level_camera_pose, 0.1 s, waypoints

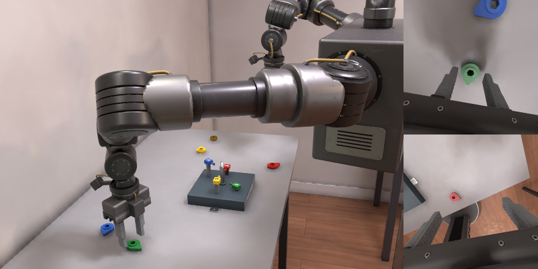R 224 412 1294, 0 100 0, 52 0 85, 110. L -204 592 812, 0 100 0, 63 0 77, 46. Camera 626, -2 38 93, 100 5 0
R556603573500600500552500585110 L449648453500600500563500577046

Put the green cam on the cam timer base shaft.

R556603573500600500553500585110 L449652453500600500563500578046
